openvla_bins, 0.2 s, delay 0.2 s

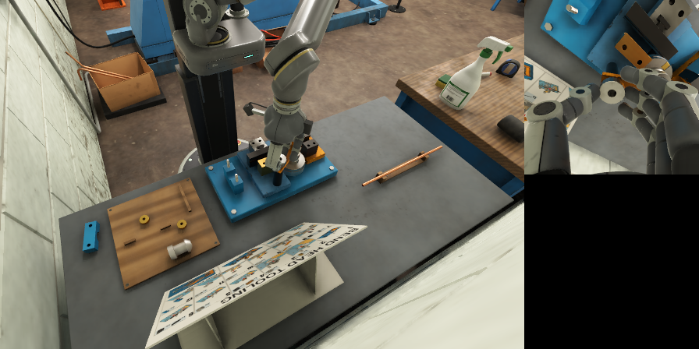R 49 -46 726, -2 60 80, 42 -72 55, 32, tips 0 -28 176, 30 20 177, 0 27 178, -30 21 177. Base. Camera 729, 2 -59 -81

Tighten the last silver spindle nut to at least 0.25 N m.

128 128 128 128 124 123 29 128 128 128 128 128 128 128 128 128 128 128 128 128 128 128
